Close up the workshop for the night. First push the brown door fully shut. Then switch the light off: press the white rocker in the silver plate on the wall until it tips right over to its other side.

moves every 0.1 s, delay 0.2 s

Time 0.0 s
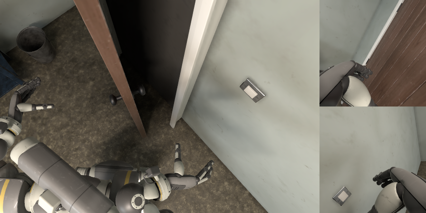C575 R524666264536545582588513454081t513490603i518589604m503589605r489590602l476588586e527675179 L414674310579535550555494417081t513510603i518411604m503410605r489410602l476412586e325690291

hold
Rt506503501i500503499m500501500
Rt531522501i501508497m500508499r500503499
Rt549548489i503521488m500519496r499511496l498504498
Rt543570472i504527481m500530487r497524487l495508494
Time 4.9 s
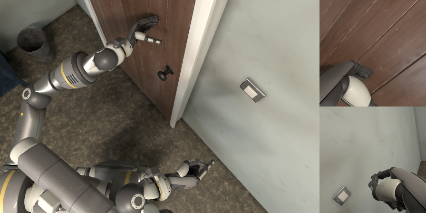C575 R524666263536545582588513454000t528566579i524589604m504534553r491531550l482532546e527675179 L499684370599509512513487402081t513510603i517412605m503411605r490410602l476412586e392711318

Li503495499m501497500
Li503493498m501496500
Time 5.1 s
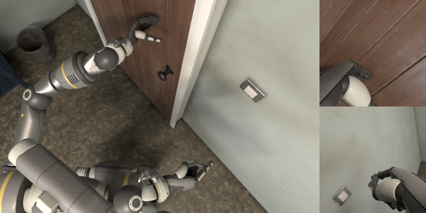C575 R523665263536545582588512454000t528566579i524589604m504534553r491531550l482532546e527675179 L499684371599508513514488402081t513510603i514415605m503413605r489410602l476412586e393711318

Li504492498m501495500
R506503508 L507504501i504491497m502494499
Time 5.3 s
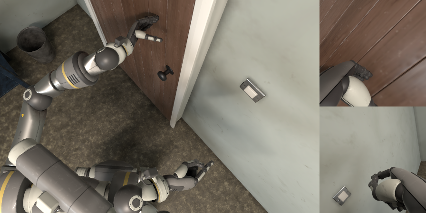C575 R523665263536545582588512454000t528566579i524589604m504534553r491531550l482532546e527675179 L499684371599508514515488402081t513510603i514416606m503414606r489410602l476412586e393711318

R511506517500501499500 L502504497i505490497m502493499
R515511528499502499500 L494503491i505491497
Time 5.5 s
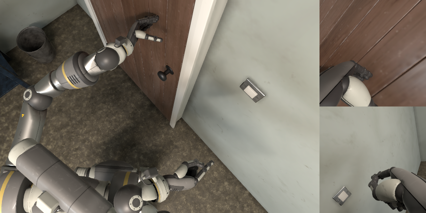C575 R523665263536545582588512454000t528566579i524589604m504534553r491531550l482532546e527675179 L499684371599508514515488402081t513510603i514416606m503414606r489410602l476412586e393711318

R516515535499502498500 L484502485i505493498m500496500
R517518538500502497500 L476499478i500501500m499501500
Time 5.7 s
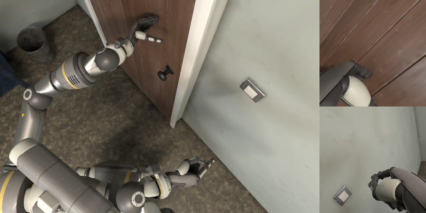C575 R525667266537545581588512454000t528566579i524589604m504534553r491531550l482532546e527674181 L499684370599509513514488402081t513510603i517412604m505410605r490410602l476412586e392711318

R518521538500503497500 L474499475i498504502m499503501
R519525538499503498500 L474500474m499503500e469501500
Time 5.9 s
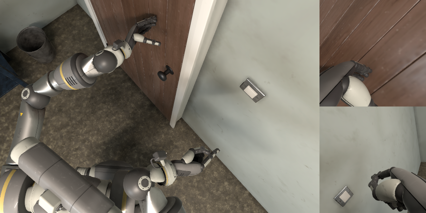C575 R529670273539545580587511452000t528566579i524589604m504534553r491531550l482532546e529671185 L497685367599509512513488402081t513510603i520406602m505407605r489410602l476412586e388712319

R519528538499503498500 L474501474i499501500
R518530536500503497500 L474500473
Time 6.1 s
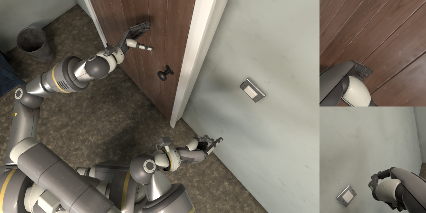C575 R534675283542544579586508450000t528566579i524589604m504534553r491531550l482532546e531666195 L490685361599509512513488402081t513510603i519410604m504409605r490410602l476412586e378714319

R517531533500502497500 L475500473
R517534531500502497500 L477500475
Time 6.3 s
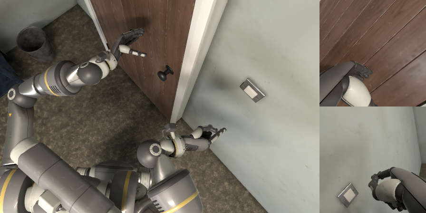C575 R538681291544544578585506448000t528566579i524589604m504534553r491531550l482532546e533664202 L484685355599509511512488401081t513510603i518411604m504410605r489410602l476412586e372714319

R518536529500503498500 L480500478
R517537527499503498500 L484500483
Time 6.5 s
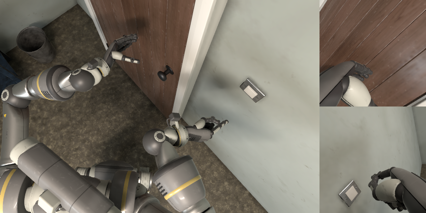C575 R541686297546544577584505447000t528566579i524589604m504534553r491531550l482532546e534663206 L480685351599509512513488401081t513511603i518411604m504410605r489410602l476412586e369715319

R516537523499502498500 L488500487
R513532518500502498500 L493500492
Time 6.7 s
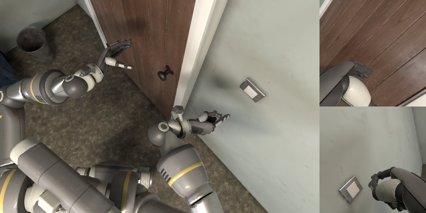C575 R546696304549543576583503444000t528566579i524589604m504534553r491531550l482532546e537663218 L474685345599509511512488401081t513511603i518411604m504410605r490410602l476412586e364715318

R509524512500502498500 L497500496
R505515507
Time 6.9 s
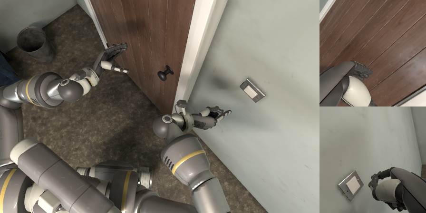C575 R549702308551543575582502443000t528566579i524589604m504534553r491531550l482532546e538663221 L472685343599509511512488401081t513511603i518411604m504410605r490410602l476412586e362715317

hold
hold
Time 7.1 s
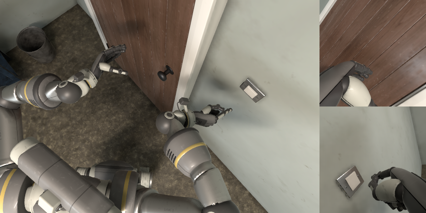C575 R551707311552542574581500442000t528566579i524589604m504534553r491531550l482532546e539664227 L472685342599509511512488401081t513511603i518411604m504410605r490410602l476412586e362715317

hold
hold
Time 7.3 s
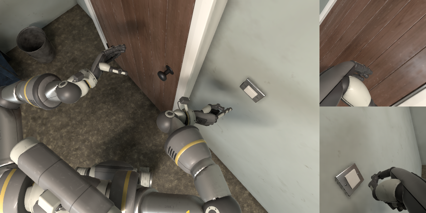C575 R551709312553542574581500442000t528566579i524589604m504534553r491531550l482532546e540665228 L471685342599509511512488401081t513511603i518411604m504410605r489410602l476412586e362715317

R509500508
R518500516
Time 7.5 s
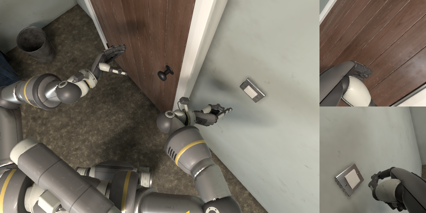C575 R551709311553542574581500442000t528566579i524589604m504534553r491531550l482532546e540665228 L471685342599509511512488401081t513511603i518411604m504410605r490410602l476412586e362715317

R525501523
R527501525
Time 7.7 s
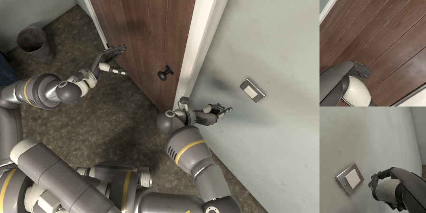C575 R553709313553542574581500442000t528566579i524589604m504534553r491531550l482532546e540665229 L471685342599509511512488401081t513511603i518411604m504410605r489410602l476412586e362715317

R524500522
R520500517
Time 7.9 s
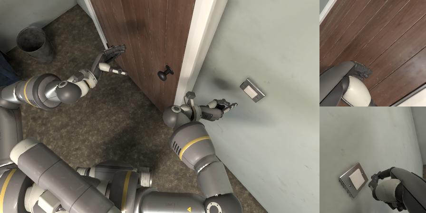C575 R558709317553542574581500442000t528566579i524589604m504534553r491531550l482532546e541666231 L471685342599509511512488401081t513511603i518411604m504410605r489410602l476412586e362715317

R515499512
R511500509
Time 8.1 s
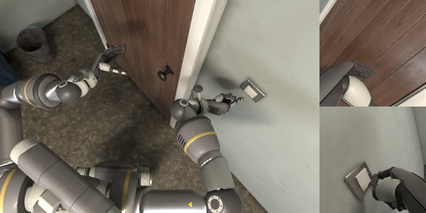C575 R563709322553542574581500442000t528566579i524589604m504534553r491531550l482532546e542667234 L471685342599509511512488401081t513511603i518411604m504410605r489410602l476412586e362715317

R508500508
R507500507
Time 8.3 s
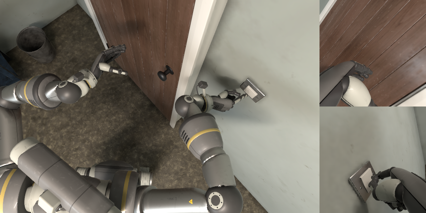C575 R567709325553542574581500442000t528566579i524589604m504534553r491531550l482532546e542668235 L472685342599509511512488401081t513511603i518411604m504410605r489410602l476412586e362715317

R507500506
R506500505i500503498
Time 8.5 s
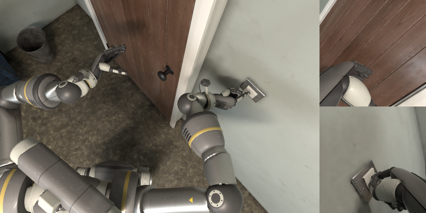C575 R569709327553542574581500442000t528566579i524589604m504534553r491531550l482532546e543668237 L471685342599509511512488401081t513511603i518411604m504410605r490410602l476412586e362715317

R505501504i501503498
Ri502503498
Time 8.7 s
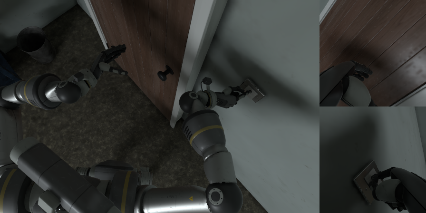C575 R570709328553542574581500442000t528566579i523589604m504534553r491531550l482532546e543669238 L471685342599509511512488401081t513511603i518411604m504410605r490410602l476412586e362715317

Ri503503497
Ri503504497
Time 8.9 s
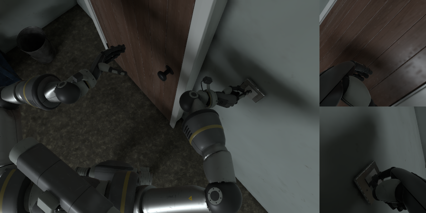C575 R570709328553542574581500441000t528566579i522589604m504534553r491531550l482532546e543668238 L471685342599508511512488401081t513511603i518411604m504410605r490410602l476412586e362715317

R503502502i504503496
R496502495i504503496
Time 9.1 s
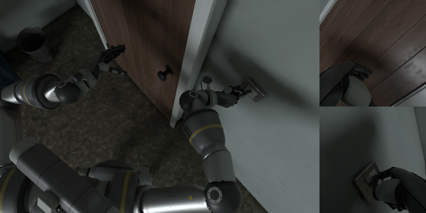C575 R570709328554542573581500441000t528566579i522590604m504534553r491531550l482532546e542668238 L471685342599509511512488401081t513511603i518411604m504410605r489410602l476412586e362715317

R485501484i504501497
R472500471i500499501
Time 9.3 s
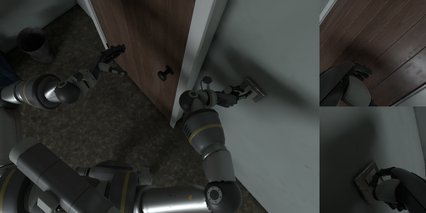C575 R570709328554542573581500441000t528566579i524592601m504534553r491531550l482532546e542668237 L471685342599509511512488401081t513511603i518411604m504410605r490410602l476412586e362715317

R464499463
R464500460i498499502
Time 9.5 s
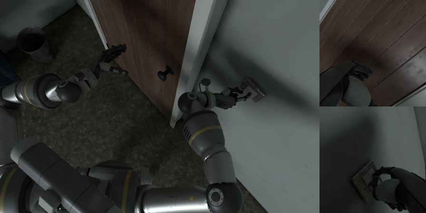C575 R568709325553542574581500441000t528566579i526593599m504534553r491531550l482532546e542668236 L472685342599509511512488401081t513511603i518411604m504410605r489410602l476412586e362715317

R466501462i499499502
R473501468i499500501
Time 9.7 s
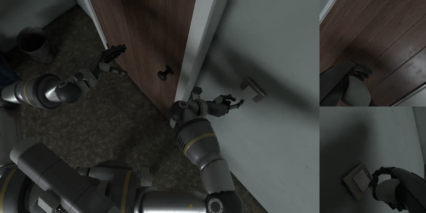C575 R558709316553542574582500442000t528566579i525592601m504534553r491531550l482532546e541666228 L471685342599509511512488401081t513511603i518411604m504410605r489410602l476412586e362715317

R481500476
R490500487
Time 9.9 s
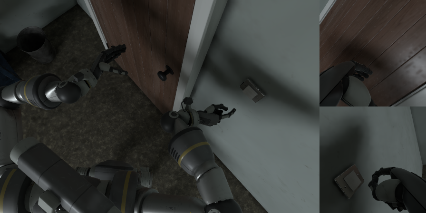C575 R553709310552542574582500442000t528566579i524592602m504534553r491531550l482532546e541666225 L472685342599509511512488401081t513511603i518411604m504410605r489410602l476412586e362715317

hold
hold
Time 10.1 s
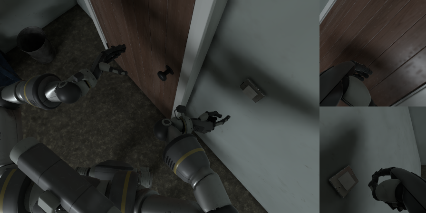C575 R548709304552542574582500442000t528566579i524592602m504534553r491531550l482532546e540665222 L471685342599509511512488401081t513511603i518411604m504410605r490410602l476412586e362715317

hold
hold
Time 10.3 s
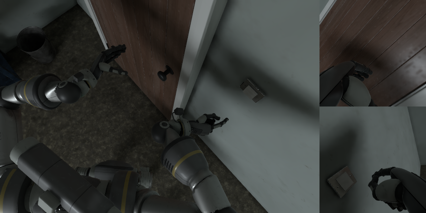C575 R547709303552542574582500442000t528566579i524592602m504534553r491531550l482532546e540665222 L471685342599509511512488401081t513511603i518411604m504410605r489410602l476412586e362715317

hold
hold
